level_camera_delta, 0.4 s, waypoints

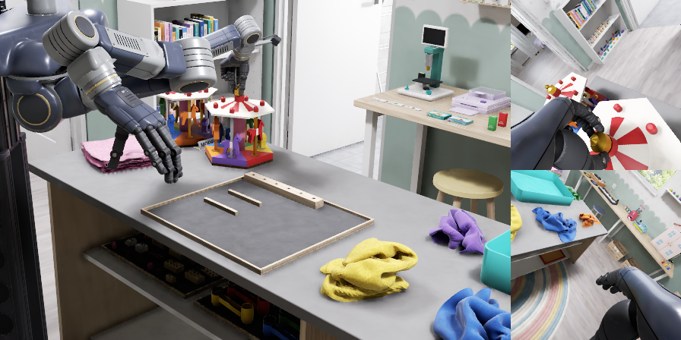R -175 430 1148, 1 100 0, 93 -2 -37, 96, tips 15 -12 123, 21 106 124, 4 106 125, -13 107 122, -28 104 102. L -40 588 2283, 0 100 0, 35 0 -94, 24, tips 14 -26 124, 24 -65 125, 6 -64 126, -10 -40 66, -22 -39 60. Base. Camera 816, 1 35 94, 100 -2 0

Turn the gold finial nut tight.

R500500500t500500500 L500499499500510501484t502492498i499501499m500501498r500500497l501499497 B500500500
